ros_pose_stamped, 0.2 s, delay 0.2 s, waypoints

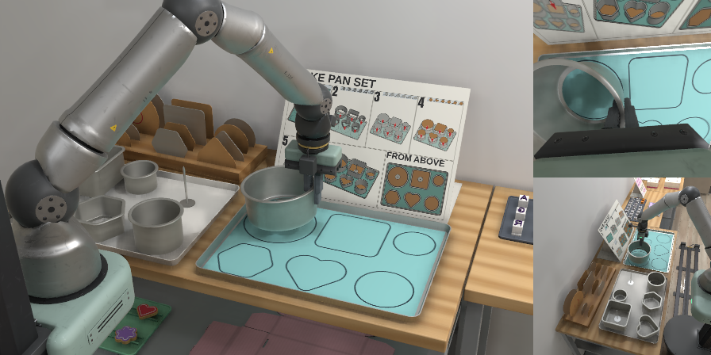R 508 -309 925, 0 0 -100, 0 -100 0, 7. Base. Camera -776 -733 1736, 81 33 -49, 36 -93 -3
pose: {position: {x: 0.5080, y: -0.3088, z: 0.9246}, orientation: {x: 1.000, y: -0.001, z: 0.001, w: 0.002}}
gripper: {position: 0.0075}
base: {forward: 0.0000, left: 0.0000, turn_left: 0.000}

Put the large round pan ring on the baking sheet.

pose: {position: {x: 0.5083, y: -0.3069, z: 0.9092}, orientation: {x: 0.999, y: -0.001, z: -0.004, w: -0.031}}
gripper: {position: 0.0000}
base: {forward: 0.0000, left: -0.0006, turn_left: 0.000}
